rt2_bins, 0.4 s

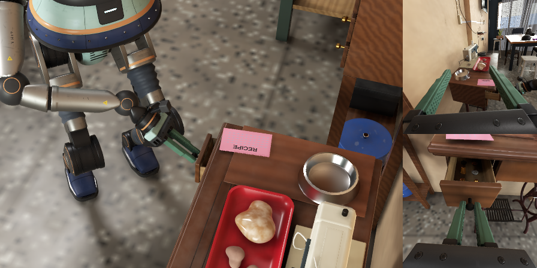R 527 58 37, 61 55 -56, 67 -74 0, 17. L 334 409 432, 90 -43 -7, -44 -90 0, 80. Camera 1527 -470 1404, -58 32 -75, 46 89 2

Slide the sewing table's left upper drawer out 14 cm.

0 107 106 128 128 128 128 218 128 128 128 128 128 128 0
